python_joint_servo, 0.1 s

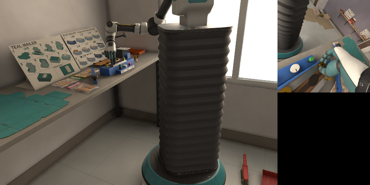R joints 16 33 79 69 -95 -86, 410 -356 867, 1 0 -100, 10 99 0, 15, tips 15 32 124, 24 62 124, 6 64 124, -10 42 56, -22 41 51. Torso joints 459. Base. Camera 397 1229 1277, -9 -92 -38, -99 12 -5
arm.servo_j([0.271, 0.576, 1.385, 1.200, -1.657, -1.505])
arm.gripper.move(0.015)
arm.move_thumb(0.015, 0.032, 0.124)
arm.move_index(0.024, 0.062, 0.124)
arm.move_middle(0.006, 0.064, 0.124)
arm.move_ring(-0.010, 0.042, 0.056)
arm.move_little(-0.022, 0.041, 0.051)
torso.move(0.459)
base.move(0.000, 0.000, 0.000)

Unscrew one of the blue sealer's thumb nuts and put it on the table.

arm.servo_j([0.246, 0.588, 1.414, 1.212, -1.617, -1.444])
arm.gripper.move(0.021)
arm.move_thumb(0.015, 0.028, 0.124)
arm.move_index(0.024, 0.066, 0.125)
arm.move_middle(0.006, 0.068, 0.124)
arm.move_ring(-0.010, 0.041, 0.056)
arm.move_little(-0.021, 0.041, 0.051)
